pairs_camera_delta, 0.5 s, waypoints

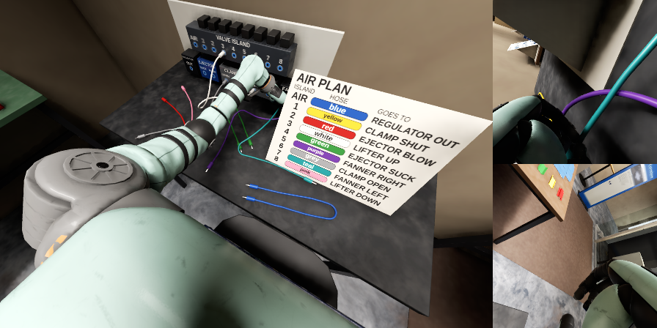R 474 96 231, -25 62 75, 50 74 -44, 12, tips 15 22 90, 14 57 92, 5 37 62. L 143 -239 688, 25 12 96, -86 -43 28, 0, tips 15 -31 91, 16 -46 92, 6 -37 57. Base. Head 30 56. Camera 535, -5 -49 -87

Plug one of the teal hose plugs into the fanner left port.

R: position x=+0 y=+0 z=+0 rotation rx=+0.3 ry=+0.0 rz=-0.3 grip=+1 thumb thumb_x=+0 thumb_y=+0 thumb_z=+1 index index_x=+0 index_y=+0 index_z=-1 middle middle_x=+0 middle_y=+0 middle_z=+0 | L: position x=+3 y=-3 z=+2 rotation rx=+0.1 ry=+0.6 rz=-0.4 grip=+1 thumb thumb_x=+0 thumb_y=-2 thumb_z=-1 index index_x=+0 index_y=+2 index_z=-1 middle middle_x=+0 middle_y=+0 middle_z=+2 | base forward=+0 left=-1 turn_left=+0.0
